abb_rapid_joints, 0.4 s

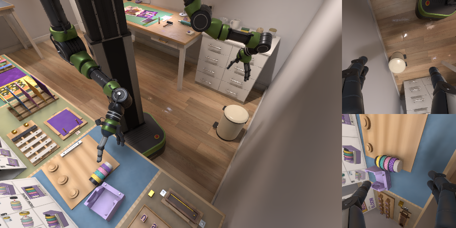R joints -15 -11 88 -72 -67 -80, 468 -280 114, 31 -36 -88, -45 76 -47, 122, tips 0 -70 145, 12 69 147, -12 69 147. L joints 41 33 51 -27 -113 -45, 443 594 168, 0 0 -100, -100 0 0, 126, tips 0 75 145, 12 -74 147, -12 -74 147. Torso joints 843. Base. Camera 882 -278 761, -51 40 -76, 59 81 3
T_ROB_R: MoveAbsJ [-14.7,-10.5,87.9,-71.6,-67.3,-80.3], vmax, fine, tool0;
T_ROB_R: g_MoveTo 121.8;
T_ROB_R: Set_thumb [0.0,-70.0,145.3];
T_ROB_R: Set_index [11.5,69.0,146.6];
T_ROB_R: Set_middle [-11.5,68.7,146.5];
T_ROB_L: MoveAbsJ [40.8,32.7,50.8,-27.2,-113.4,-45.0], vmax, fine, tool0;
T_ROB_L: g_MoveTo 126.1;
T_ROB_L: Set_thumb [0.0,75.2,145.4];
T_ROB_L: Set_index [11.5,-74.1,146.5];
T_ROB_L: Set_middle [-11.5,-74.1,146.5];
Set_torso [842.7];
Set_base [0.0,0.0,0.0];

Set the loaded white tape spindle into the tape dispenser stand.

T_ROB_R: MoveAbsJ [-10.7,-11.4,91.7,-64.0,-70.0,-69.8], vmax, fine, tool0;
T_ROB_R: g_MoveTo 121.7;
T_ROB_R: Set_thumb [0.0,-70.5,145.1];
T_ROB_R: Set_index [11.5,68.7,146.2];
T_ROB_R: Set_middle [-11.5,68.5,146.8];
Set_base [0.1,0.0,0.0];
